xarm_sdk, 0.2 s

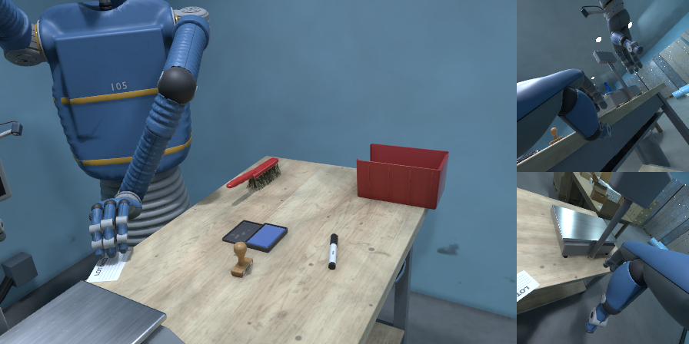R 805 -290 961, 0 0 -100, 100 0 0, 154, tips 26 -17 196, 37 167 198, 7 168 200, -22 169 194. L 677 -75 825, 86 -7 -50, -50 5 -86, 48, tips 27 -35 198, 37 -107 200, 8 -110 200, -22 -110 194. Camera 1718 123 1439, -90 19 -39, 24 97 -8
right.set_servo_cartesian([804.6, -290.4, 960.7, -179.9, 0.0, 90.0])
right.set_gripper_position(850)
right.move_thumb(26.3, -17.3, 196.4)
right.move_index(37.1, 167.1, 198.5)
right.move_middle(7.0, 167.9, 199.6)
right.move_ring(-22.1, 168.5, 193.7)
left.set_servo_cartesian([677.3, -75.2, 825.5, -120.1, 0.3, -94.8])
left.set_gripper_position(263)
left.move_thumb(26.7, -34.9, 198.3)
left.move_index(36.8, -107.1, 200.0)
left.move_middle(7.5, -109.6, 199.6)
left.move_ring(-22.0, -109.5, 193.5)

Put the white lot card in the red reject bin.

right.set_servo_cartesian([804.5, -290.3, 960.2, -180.0, 0.1, 90.0])
right.move_thumb(26.3, -17.2, 196.4)
right.move_index(37.1, 167.0, 198.5)
right.move_middle(7.0, 167.8, 199.6)
right.move_ring(-22.1, 168.4, 193.7)
left.set_servo_cartesian([678.0, -75.4, 825.0, -120.2, 0.2, -95.0])
left.set_gripper_position(190)
left.move_thumb(26.7, -45.4, 198.3)
left.move_index(36.8, -103.1, 200.0)
left.move_middle(7.5, -105.3, 199.5)
left.move_ring(-22.0, -105.2, 193.5)
